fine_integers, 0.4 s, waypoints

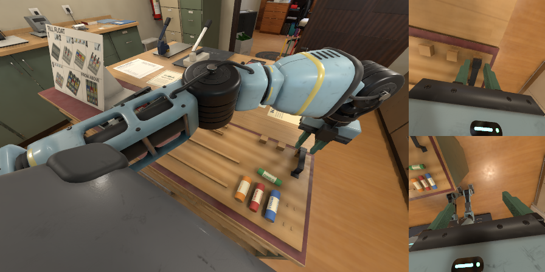R 322 -288 257, 0 0 -100, 0 -100 0, 110. L 576 -97 55, 0 0 -100, 1 -100 0, 32. Base. Head 32 49. Camera 191 41 399, 56 35 -75, 52 -85 0
32215,-28810,25748,31414,-5,15,11000,57551,-9673,5538,31376,96,-1,3157,0,0,0,5511,8505

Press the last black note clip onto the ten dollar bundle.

32210,-28820,25748,31413,-5,15,11000,57541,-9681,4219,31396,84,-17,3157,-35,18,3,5490,8503
